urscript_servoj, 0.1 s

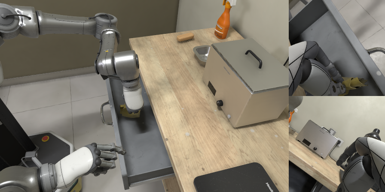R joints 73 46 -71 92 -128 8 -147, 690 67 957, 38 55 -74, 43 61 67, 43, tips 12 10 134, 16 91 136, 7 48 80, -11 43 71. L joints 42 64 -42 117 70 -89 12, 562 338 833, -31 36 -88, -69 55 47, 0, tips 16 -33 134, 19 -48 133, 7 -49 67, -11 -47 60. Torso joints 636. Camera 906 -113 1494, -36 59 -72, 85 52 0
servoj([1.2815, 0.8086, -1.2434, 1.5990, -2.2269, 0.1371, -2.5687]) # right
rq_move(150) # right
set_thumb([0.012, 0.010, 0.134]) # right
set_index([0.016, 0.091, 0.136]) # right
set_middle([0.007, 0.048, 0.080]) # right
set_ring([-0.011, 0.043, 0.071]) # right
servoj([0.7392, 1.1158, -0.7260, 2.0349, 1.2191, -1.5591, 0.2174]) # left
rq_move(255) # left
set_thumb([0.016, -0.033, 0.134]) # left
set_index([0.019, -0.048, 0.133]) # left
set_middle([0.007, -0.049, 0.067]) # left
set_ring([-0.011, -0.047, 0.060]) # left
set_torso([0.636])

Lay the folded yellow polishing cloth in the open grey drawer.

servoj([1.2822, 0.8088, -1.2446, 1.5985, -2.2263, 0.1358, -2.5686]) # right
set_thumb([0.013, 0.010, 0.134]) # right
set_index([0.017, 0.091, 0.136]) # right
set_middle([0.007, 0.047, 0.080]) # right
set_ring([-0.011, 0.044, 0.071]) # right
servoj([0.7847, 1.0261, -0.7880, 1.9459, 1.1797, -1.5837, 0.2154]) # left
set_thumb([0.022, -0.076, 0.114]) # left
set_index([0.026, -0.015, 0.110]) # left
set_middle([0.007, -0.049, 0.068]) # left
set_ring([-0.011, -0.046, 0.061]) # left
